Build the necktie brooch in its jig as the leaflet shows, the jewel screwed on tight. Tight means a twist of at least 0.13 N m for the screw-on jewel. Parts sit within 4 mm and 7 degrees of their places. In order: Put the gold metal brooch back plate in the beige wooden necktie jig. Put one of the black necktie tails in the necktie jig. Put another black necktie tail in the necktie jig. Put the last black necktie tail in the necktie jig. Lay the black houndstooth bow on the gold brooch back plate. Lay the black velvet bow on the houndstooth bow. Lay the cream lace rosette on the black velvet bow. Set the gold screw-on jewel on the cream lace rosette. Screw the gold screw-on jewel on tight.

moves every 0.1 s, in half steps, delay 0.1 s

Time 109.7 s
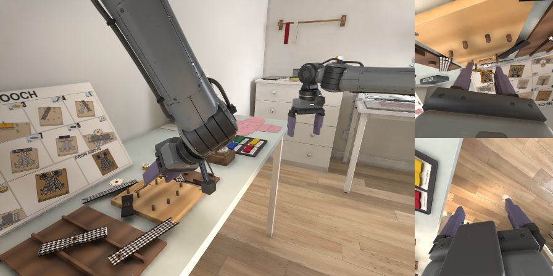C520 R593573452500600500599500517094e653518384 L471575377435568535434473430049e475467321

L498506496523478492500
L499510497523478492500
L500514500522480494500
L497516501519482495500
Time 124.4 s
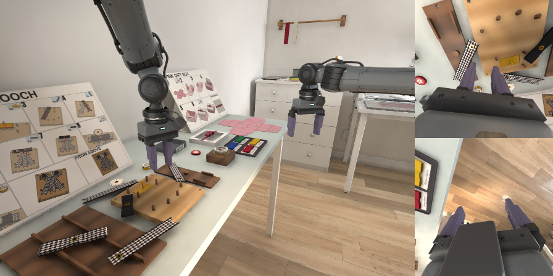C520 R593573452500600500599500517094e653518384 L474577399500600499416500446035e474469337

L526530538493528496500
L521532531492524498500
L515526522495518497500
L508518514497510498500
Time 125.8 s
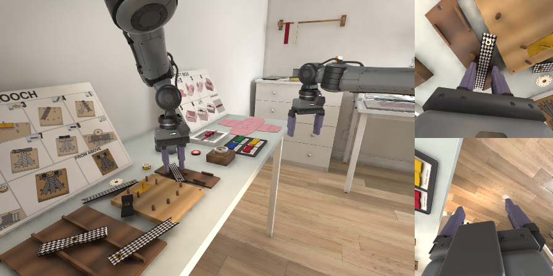C520 R593573452500600500599500517094e653518384 L479584408502600494406500465035e480480348

L499506502
L500506500
L500506500
L500506500
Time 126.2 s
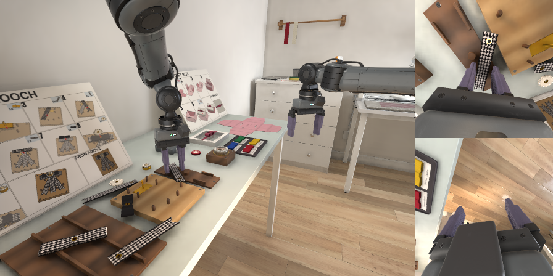C520 R593573452500600500599500517094e653518384 L479585408502600494406500465035e480481349

L500506500
L500504500
hold
hold
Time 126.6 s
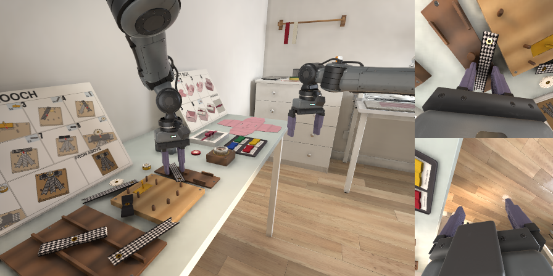C520 R593573452500600500599500517094e653518384 L479587408502600494406500465035e481481349

hold
L502502501
L502504501
L500500500
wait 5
L500500500500500500497
hold
hold
hold
L500500500500500500497
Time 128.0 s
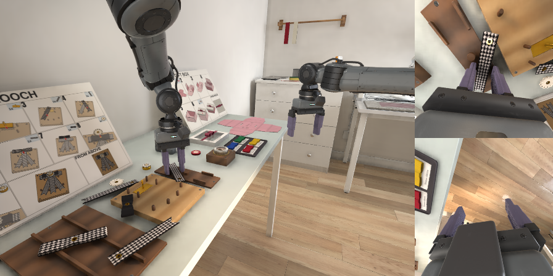C520 R593573452500600500599500517094e653518384 L479587408502600494406500465032e481481349

L500500500500500500497
hold
L500500500500500500497
hold
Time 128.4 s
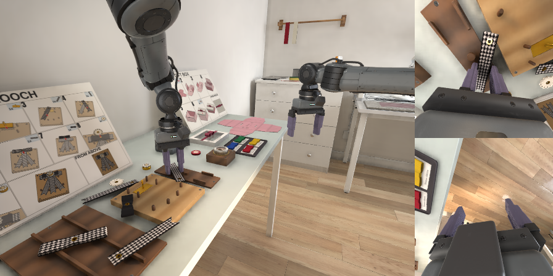C520 R593573452500600500599500517094e653518384 L479587408502600494406500465026e481481349

L500500500500500500497
hold
L500500500500500500497
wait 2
L499488502
L499476502500504500500
L497464501500512500500
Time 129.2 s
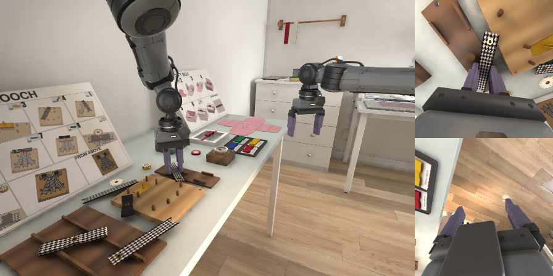C520 R593573452500600500599500517094e653518384 L479585408502600494406500465026e480480348

L496458495501520498500
L496468491503526499500
L497482485503532499500
L499490481503536499500
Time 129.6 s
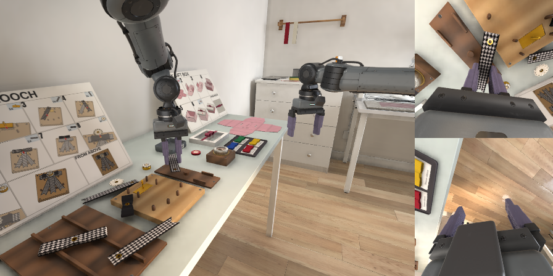C520 R593573452500600500599500517094e653518384 L478578407501600495402500481026e477474345

L497492482503536499500
L495492481503534499500
L498492480503534499500
L497494477503536499500
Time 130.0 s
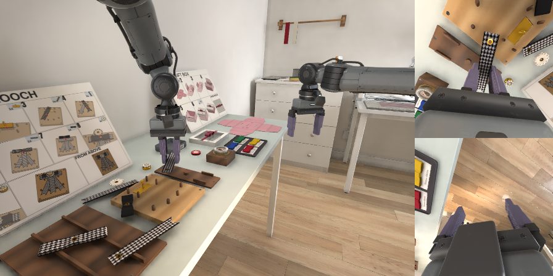C520 R593573452500600500599500517094e653518384 L477576403501600496400501508026e475470341

L495496481503536499500
L495498481503534499500
L495500481503534499500
L495498481503536499500
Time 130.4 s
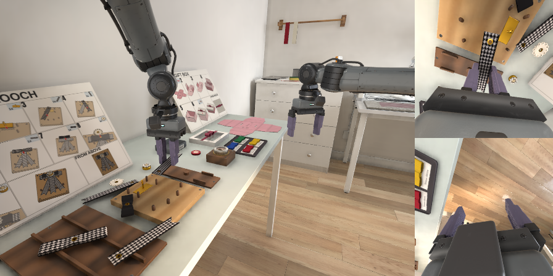C520 R593573452500600500599500517094e653518384 L477575398501600498406501535026e473465337

L496496479502536501500
L496496479502534501500
L495498481502534501500
L495500481500536500500
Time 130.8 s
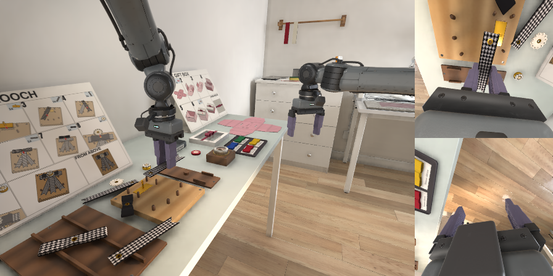C520 R593573452500600500599500517094e653518384 L475574394500600500419500559026e472461334

L497502482500536500500
L497500482500534500500
L497500482500534500500
L497500482500536500500
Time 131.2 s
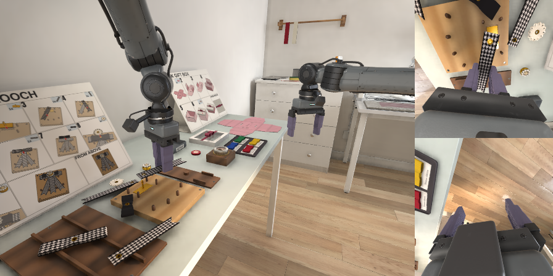C520 R593573452500600500599500517094e653518384 L475574390500600500438500578026e471457332

L497502482501536498500
L498502480500534500500
L496500479500534500500
L496500479500536500500
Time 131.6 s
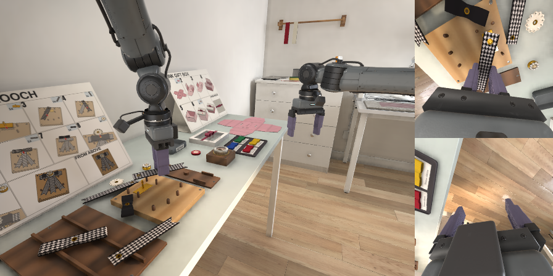C520 R593573452500600500599500517094e653518384 L474575385500600500464500593026e470454331

L496500479500536500500
L496500479500534500500
L498500480500534500500
L496500479500536500500
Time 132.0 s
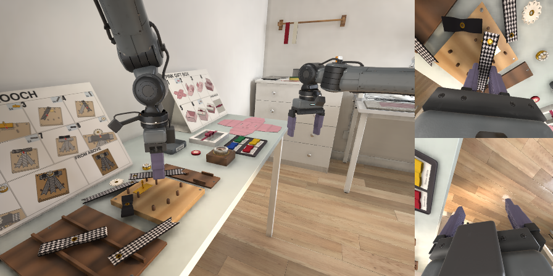C520 R593573452500600500599500517094e653518384 L473575380500600500491500600026e470451329

L496500479500536500500
L496502479500534500500
L497502482500534500500
L497502482500536500500
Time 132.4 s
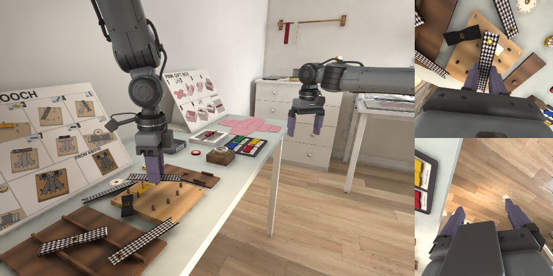C520 R593573452500600500599500517094e653518384 L472575377500600500514500599026e470448328

L496500484500536500500
L496500484500536500500
L497500485500534500500
L499502486500534500500
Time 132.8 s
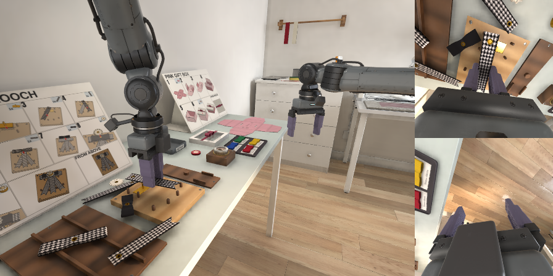C520 R593573452500600500599500517094e653518384 L471575373500600500541500591026e470445327

L500504488500536500500
L499504490500536500500
L499502495500534500500
L499504497500530500500
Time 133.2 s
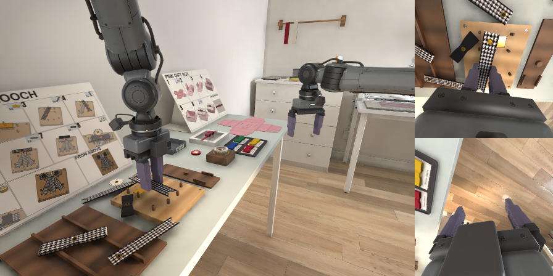C520 R593573452500600500599500517094e653518384 L471576370500600500564500577026e470445327

L500508500500526500500
L500508500500520500500
L499506502500512500500
hold
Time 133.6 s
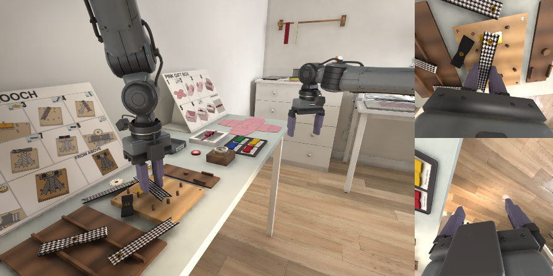C520 R593573452500600500599500517094e653518384 L471577370500600500577500564026e470446327

hold
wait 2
L500502500
L500504500500502500500
L502506501
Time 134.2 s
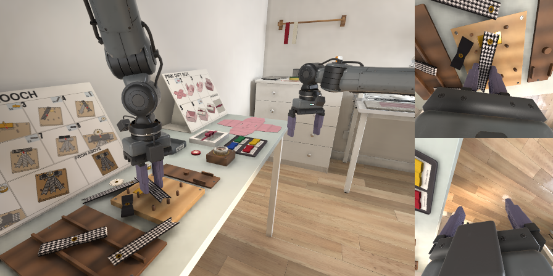C520 R593573452500600500599500517094e653518384 L471578370500600500578500563026e470447327

hold
L500504500500502500500
hold
L500502500
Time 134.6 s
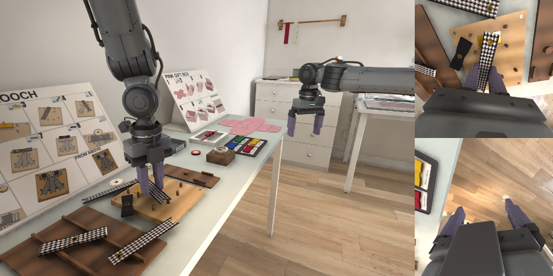C520 R593573452500600500599500517094e653518384 L471579371500600500578500562026e470448327

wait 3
L500502500
hold
L499504502
L499506502
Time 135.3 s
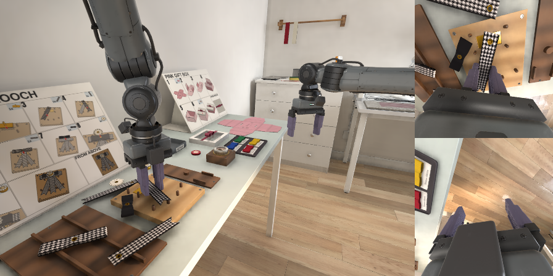C520 R593573452500600500599500517094e653518384 L471579371500600500578500562026e470448328

L502506501
L500498500
hold
hold
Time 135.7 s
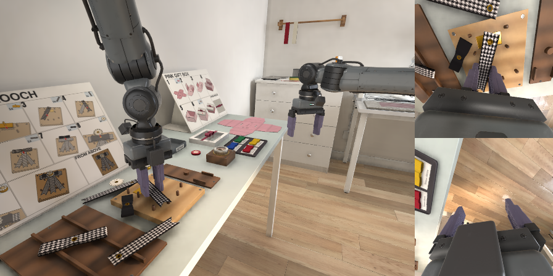C520 R593573452500600500599500517094e653518384 L471579371500600500578500562026e470448328

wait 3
L503500499
L504500498
hold
hold
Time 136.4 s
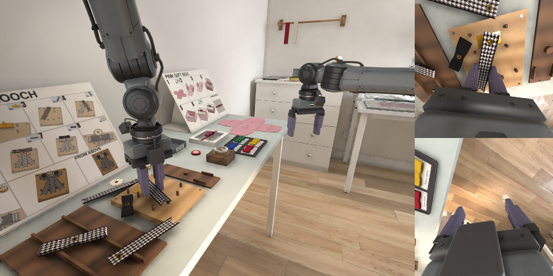C520 R593573452500600500599500517094e653518384 L471579370500600500578500562026e470448327

hold
L500502500500500500495
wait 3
L500502500
L500502500500500500504
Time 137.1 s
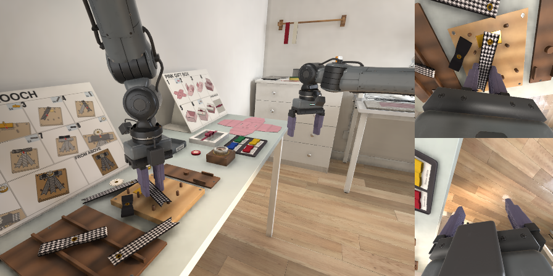C520 R593573452500600500599500517094e653518384 L471580370500600500578500562026e470448327

L500502500
hold
L500502500
hold
L501502498
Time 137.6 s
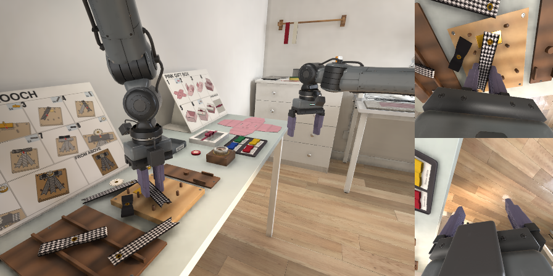C520 R593573452500600500599500517094e653518384 L471580370500600500578500562025e470449328

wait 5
L499500502
L499502502
hold
L500502500
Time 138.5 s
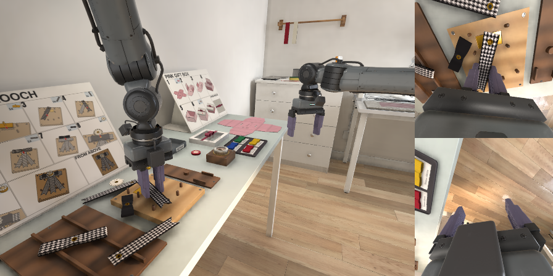C520 R593573452500600500599500517094e653518384 L471581370500600500578500562025e470449328

L500504500
L499506502
hold
L500502500
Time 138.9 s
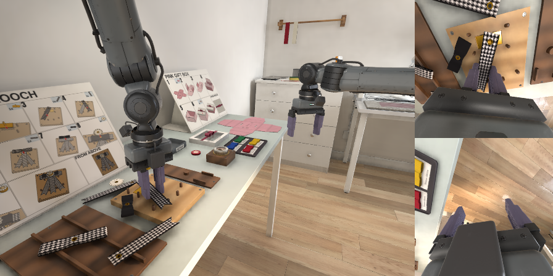C520 R593573452500600500599500517094e653518384 L471582371500600500578500562025e470450328

L500502500
hold
hold
hold
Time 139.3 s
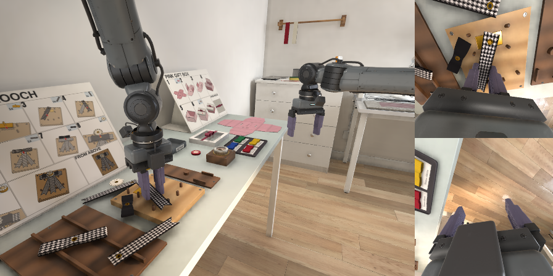C520 R593573452500600500599500517094e653518384 L471582371500600500578500562025e470450328

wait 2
L499502497
L498504499
L500506500
L502508501
L502508501
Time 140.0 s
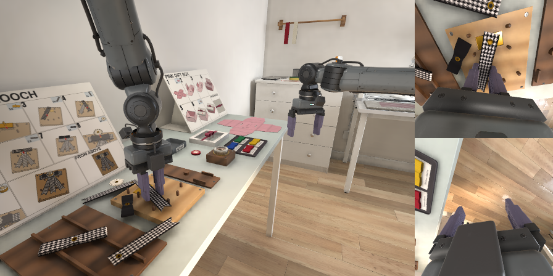C520 R593573452500600500599500517094e653518384 L471583371500600500578500562025e470452328

L501506498
L499506497
L498506499
L498506499
